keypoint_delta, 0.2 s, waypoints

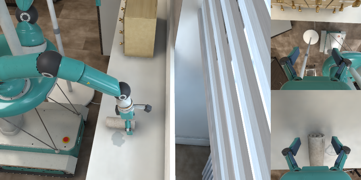R 6 1094 716, 17 99 -1, -8 0 -100, 92. L -167 865 1348, 0 100 0, -8 0 -100, 96. Camera 1115, 2 77 64, 100 -2 0

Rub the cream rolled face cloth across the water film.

R500500500500500500500500500 L500500500
